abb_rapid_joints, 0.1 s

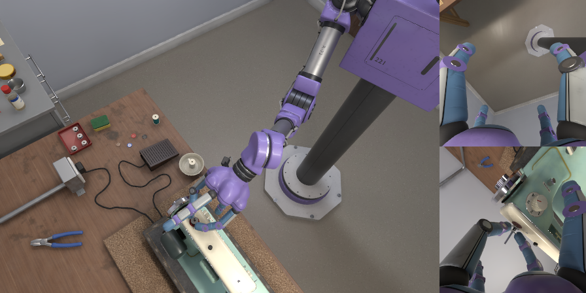R joints 43 -7 83 7 -94 -46, 852 -270 319, 73 -25 -64, 32 95 1, 16, tips 0 -17 179, 128 0 171, 0 18 179, -135 0 167. L joints 24 146 122 -64 105 -105, 329 363 560, 0 0 -100, 0 -100 0, 195, tips 0 110 179, 110 0 179, 0 -110 179, -110 0 179. Camera 1045 -140 1174, -43 -21 -88, -55 83 7
T_ROB_R: MoveAbsJ [43.3,-6.7,83.1,6.6,-93.5,-45.5], vmax, fine, tool0;
T_ROB_R: g_MoveTo 16.2;
T_ROB_R: Set_thumb [0.0,-17.5,178.5];
T_ROB_R: Set_index [128.3,0.0,170.8];
T_ROB_R: Set_middle [-0.1,18.4,178.7];
T_ROB_R: Set_ring [-135.0,0.0,166.9];
T_ROB_L: MoveAbsJ [24.2,145.8,122.4,-63.9,104.8,-105.5], vmax, fine, tool0;
T_ROB_L: g_MoveTo 195.4;
T_ROB_L: Set_thumb [0.0,109.8,178.8];
T_ROB_L: Set_index [109.9,0.0,178.8];
T_ROB_L: Set_middle [0.0,-109.9,178.8];
T_ROB_L: Set_ring [-109.9,0.0,178.8];

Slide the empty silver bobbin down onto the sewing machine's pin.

T_ROB_R: MoveAbsJ [43.0,-6.6,83.2,6.6,-93.3,-45.6], vmax, fine, tool0;
T_ROB_R: g_MoveTo 1.2;
T_ROB_R: Set_thumb [0.0,-14.2,176.7];
T_ROB_R: Set_index [128.2,0.0,170.8];
T_ROB_R: Set_middle [-0.4,13.6,176.3];
T_ROB_R: Set_ring [-136.2,0.0,166.2];
